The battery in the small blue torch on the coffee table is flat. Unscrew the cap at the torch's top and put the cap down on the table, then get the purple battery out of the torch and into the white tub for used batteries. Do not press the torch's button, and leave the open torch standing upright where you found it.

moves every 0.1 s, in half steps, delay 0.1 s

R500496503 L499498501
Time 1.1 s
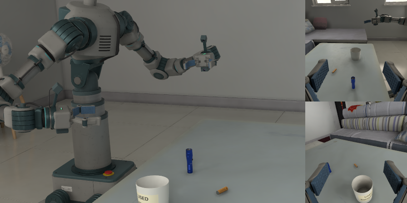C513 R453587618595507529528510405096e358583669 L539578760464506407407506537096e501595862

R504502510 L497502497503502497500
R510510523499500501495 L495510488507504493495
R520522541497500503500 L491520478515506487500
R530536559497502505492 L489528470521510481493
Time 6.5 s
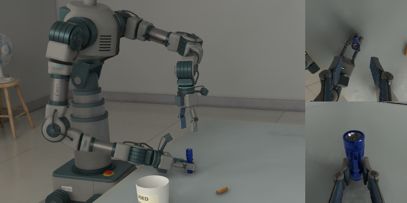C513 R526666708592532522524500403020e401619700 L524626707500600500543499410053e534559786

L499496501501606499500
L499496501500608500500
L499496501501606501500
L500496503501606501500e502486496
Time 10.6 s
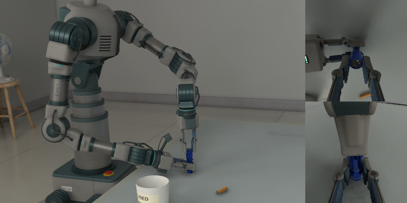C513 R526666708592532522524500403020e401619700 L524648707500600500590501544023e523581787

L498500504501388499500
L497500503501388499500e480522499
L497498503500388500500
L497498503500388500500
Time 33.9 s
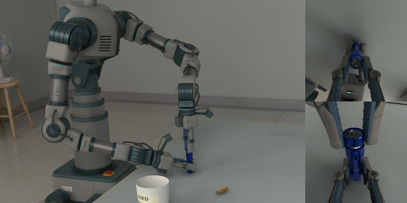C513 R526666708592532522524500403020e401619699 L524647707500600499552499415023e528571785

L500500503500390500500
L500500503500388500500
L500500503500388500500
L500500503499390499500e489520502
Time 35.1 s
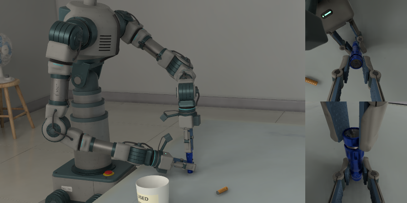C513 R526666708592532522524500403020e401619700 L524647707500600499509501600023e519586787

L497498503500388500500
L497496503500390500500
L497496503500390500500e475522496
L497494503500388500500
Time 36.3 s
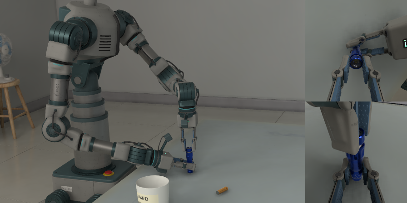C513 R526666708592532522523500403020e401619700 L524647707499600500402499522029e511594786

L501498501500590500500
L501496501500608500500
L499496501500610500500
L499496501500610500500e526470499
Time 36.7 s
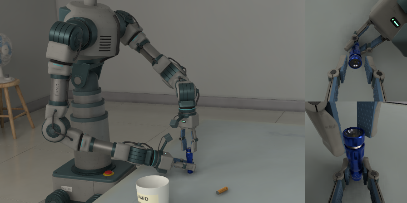C513 R526666708592532522523500403020e401619700 L524647707500600500436500577033e516590787

L501496501500610500500
L501496501501610501500
L499496501501610501500
L499496501500612500500e520472496
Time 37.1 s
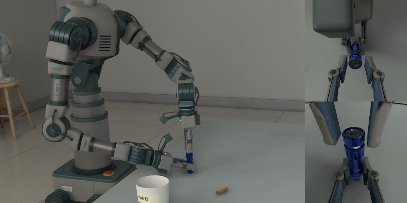C513 R526666708592532522523500403020e401619700 L524647707500600500513500599033e521584787

L500496503500612500500
L501496501501610501500
L500496503501610501500
L499496501500610500500e513476494
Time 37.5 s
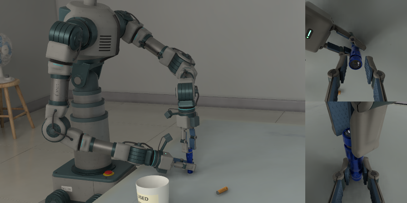C513 R526666708592532522523500403020e401619700 L524647707500600500582500557033e524579786

L500496500500610500500
L500496503501610501500
L499496501501612501500
L500496503500610500500e510478494
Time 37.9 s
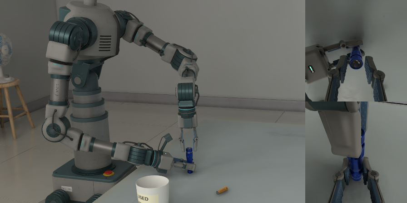C513 R526666708592532522523500403020e401619700 L524647707500600500597500477033e527574785

L499498501500610500500
L501496501500610500500
L500496500500612500500
L499496501500612500500e506480492
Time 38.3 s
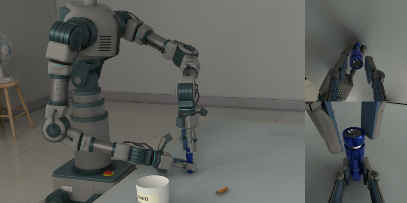C513 R526666708592532522523500403020e401619700 L524647707500600500548500413033e529570784

L499496501500610500500
L500496503500610500500
L499498501500604500467
L499498501500566500500
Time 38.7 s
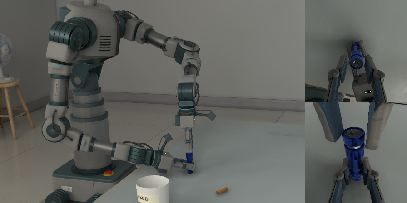C513 R526666708592532522523500403020e401619700 L524647707500600499468499405033e530566783

L499498501500516500500
L500498503500456500500e497502497
L500498503500410500500
L500498503500392500500
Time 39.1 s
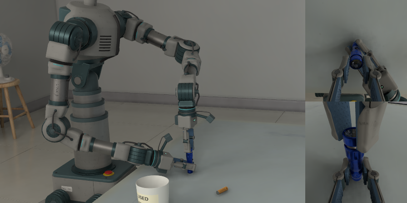C513 R526666708592533522524500403020e401619700 L524647707500600499472500404023e530567783

L500498503500390500500
L500498503500390500500e494516502
L500498503500388500500
L500498503500388500500
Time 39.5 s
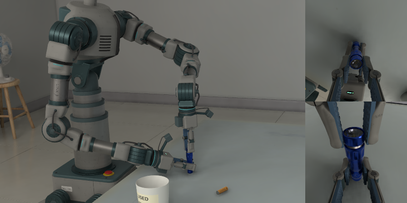C513 R526666708592533522524500403020e401619700 L524647707500600500552500415023e528571784

L500498503499390499500
L500498503499390499500e490518504
L500498503500388500500
L500500503500390500500
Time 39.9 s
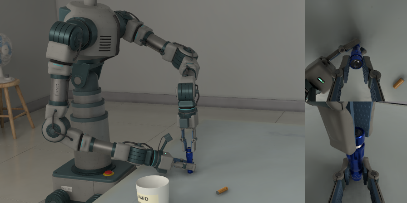C513 R526665708592532522524500403020e401619700 L524647707500600500598500481023e526575785

L499500501499388499500e489522502
L500500503499388499500
L500500503499390499500
L500500503500390500500
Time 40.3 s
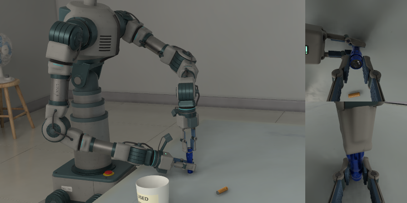C513 R526666708592532522524500403020e401619700 L524647707500600500579500561023e524580787

L498500504500390500500e484522500
L498500504501390499500
L498500504501390499500
L497498503500390500500
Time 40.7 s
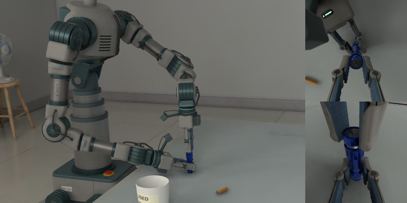C513 R526666708592532522524500403020e401619700 L524647707500600500508500600023e520585787

L497496503500390500500e480522499
L497496503500390500500
L499494501500388500500
L497494503501388499500e476522494
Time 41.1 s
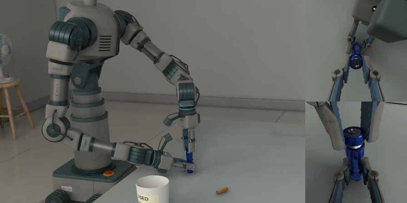C513 R526666708592532522524500403020e401619700 L524647707500600499432500573023e515591787

L497494503501398499500
L499496501500436500500
L499496501500476500500
hold
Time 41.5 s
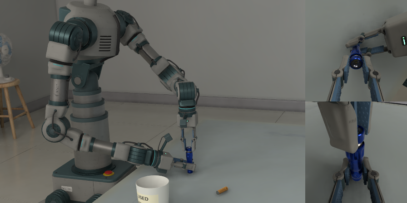C513 R526666708592532522524500403020e401619700 L524646707499600500402499522023e512594786

hold
L500476503
L500456506500502500500
L503450521500504500500
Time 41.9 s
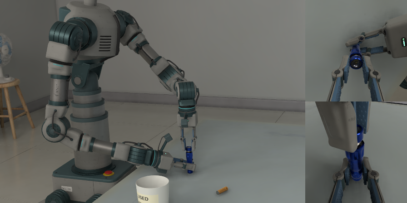C513 R526666708592532522523500403020e401619700 L524643707500600500402500521023e513593787

L504458544500508500500
L510480571500516500500e526504568
L515504596501520501500e524508591
L516518606501522501500e518510602
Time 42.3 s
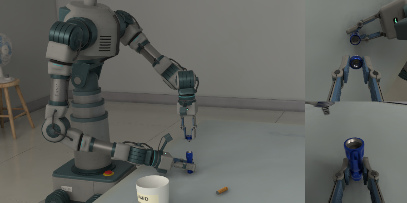C513 R526666708592532522524500403020e401619700 L526637719501600499404501530023e517594801

L515526604501522501500
L511550584501520501500
L508576560501518501500
L504584531501514501500
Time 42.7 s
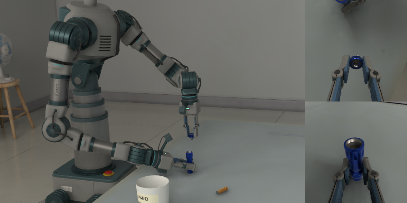C513 R526666708592533522523500403020e401619700 L529646738500600500410500544023e517597819

L502578511500508500500
L500560503500504497500e490510498
L499542501499504499500e495506497
L500528500e495504497
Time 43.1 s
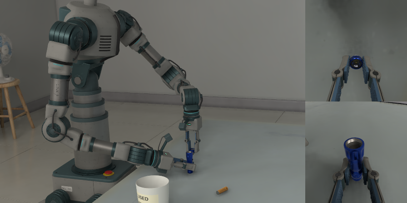C513 R526666708592533522523500403020e401619700 L529662741500600501413500549023e514600819

L499522501
hold
hold
hold
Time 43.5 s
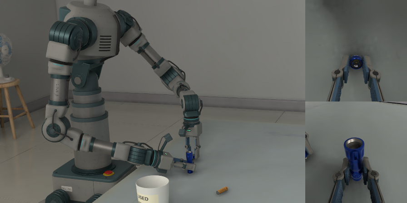C513 R526666708592533522524500403020e401619700 L529666741500600500413500550023e514600819

hold
L499500501500500500524
hold
L499498499
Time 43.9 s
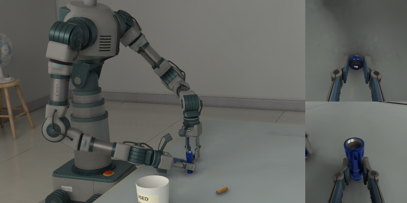C513 R526666708592533522523500403020e401619700 L529666741500600500413500550039e513600819

hold
hold
hold
hold
hold
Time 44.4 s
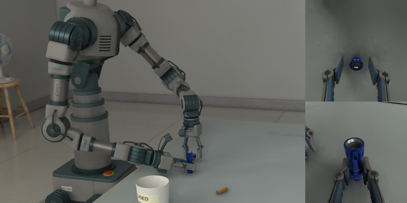C513 R526666708592533522523500403020e401619700 L529666741500600500413500550047e513600818

R497478497503500500500 L499476501
R493460493508502503500 L499450501
R484450476518502505500 L501420501
R477448462528504507500 L500400506499498499500e526476509
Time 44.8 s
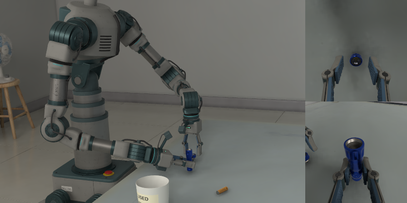C513 R525661707591534523523505403020e398618700 L529659741500600500413500550047e515599820

R473448454535504509500 L502394517496500493500e527472527
R472448453536504511500 L505398533492500485500e521474545
R470448454536502511500 L507420556486500478500
R470450451536504511500 L511442573483500472500
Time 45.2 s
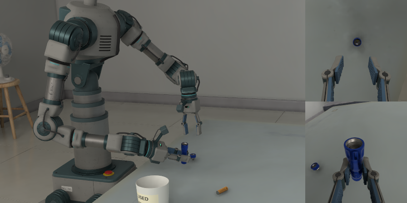C513 R519650696589535529518531407020e392616695 L530637746508599494414510549047e519593831

R468454446535504509500 L512460580481500469500
R463458440535504509500e481486463 L512466577479500468500
R459466432536504511500e481484463 L510470571482500471500
R456470427536504511500e483482459 L509474561485500474500
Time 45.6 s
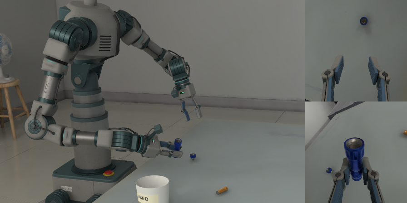C513 R511641684587533535512556418020e387613688 L533629762531593480419537546047e514588855

R452476419536504511500e484480458 L506482546488500481500
R450480416536504511500 L504488529494500490500
R449482412536504511500 L502492514498500494500
R450484413533504511500
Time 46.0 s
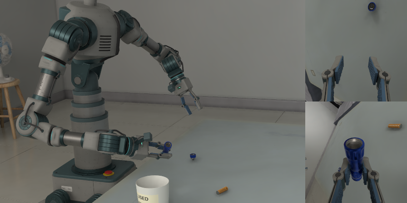C513 R500637666586531542503577436020e383608678 L534625770542587473424549542047e510584865

R454484421532504509500
R462484433528504507500
R472488453518502505500
R482492471511502504500
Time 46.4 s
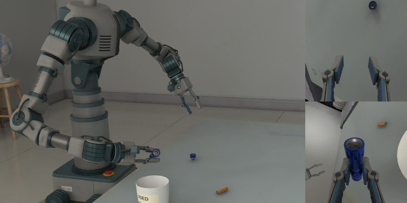C513 R491634650585527546496589455020e382604671 L534625771542587473424550543047e510584865

R491496487
hold
R500496503500500500500
R500496503
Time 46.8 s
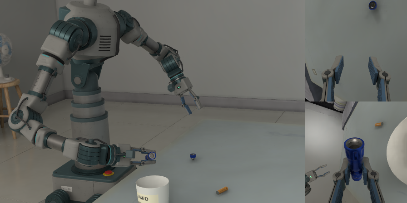C513 R490633647585526546495591458020e382603671 L534625770542587473424550543047e510584865

hold
R500498503505502503500
R500500503515504508500
R501500504522506513500
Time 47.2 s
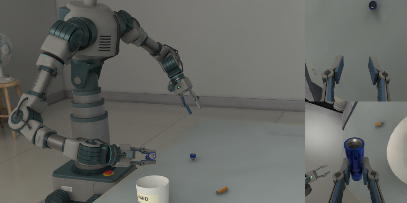C513 R490634648585526546493592462020e382603670 L534625770542587473424550543047e510584865

R501500504526508514500e503500497
R501502504529510514500
R502502506530510516500
R502502506530510516500
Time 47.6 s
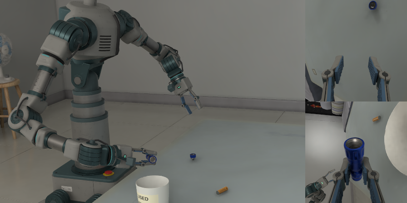C513 R490635648585526546480596482020e382602669 L534625770542587473424550543047e510584865

R503500503530510516500
R503500500530508516500
R504502499530508516500
R504502499530510516500
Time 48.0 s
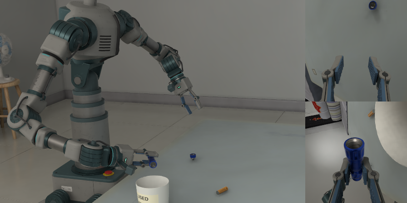C513 R491636648585526547468594506020e382601667 L534625770542587473424550543047e510584865

R503500500529510514500
R504498499529510514500
R506498498530508516500
R504498496530508516500
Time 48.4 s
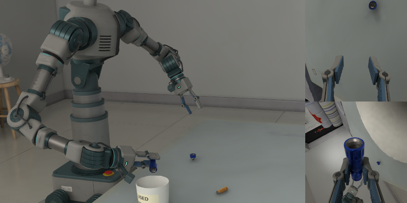C513 R493636648585525546458586530020e382600665 L534625770542587473424550543047e510584865

R504498496530510516500
R506496495529510517500
R507496493527508516500e511498488
R506496492529508514500
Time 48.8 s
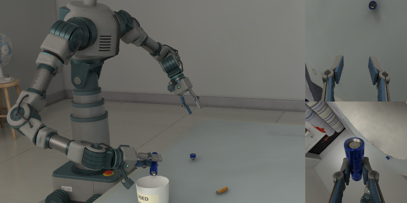C513 R494637647585526546451571550020e384599662 L534625770542587473424550543047e510584865

R505496493526508514500
R504496496516506509500
R501496499510504505500
R500496500505502503500
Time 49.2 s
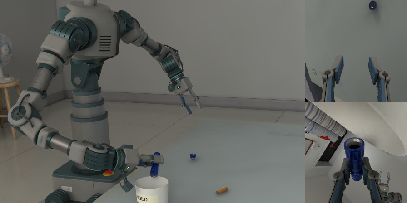C513 R495637645585526546448557563020e385598660 L534625770542587473424550543047e510584865

hold
hold
hold
R500494503460488479500
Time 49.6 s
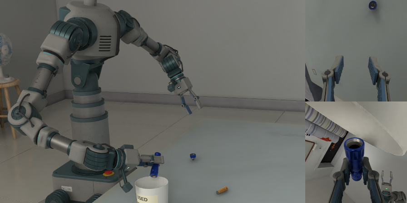C513 R495637645585526546447555565020e385598660 L534625770542587473424550543047e510584865

R500492503422476457500
R500492503407472449500
R499492501405472450500
R499492501405472450500
